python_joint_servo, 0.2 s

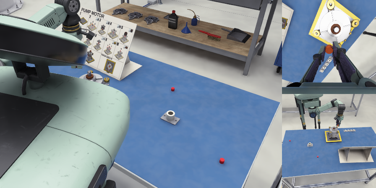R joints -79 114 69 92 64 108 56, 645 217 223, 1 0 -100, -98 -22 -1, 20. Torso joints 617. Base. Camera -195 -334 796, 76 24 -61, 30 -95 0
arm.servo_j([-1.384, 1.992, 1.209, 1.614, 1.118, 1.877, 0.975])
arm.gripper.move(0.020)
torso.move(0.617)
base.move(0.000, 0.000, 0.000)

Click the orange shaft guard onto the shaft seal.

arm.servo_j([-1.354, 2.003, 1.153, 1.668, 1.071, 1.900, 0.861])
arm.gripper.move(0.010)
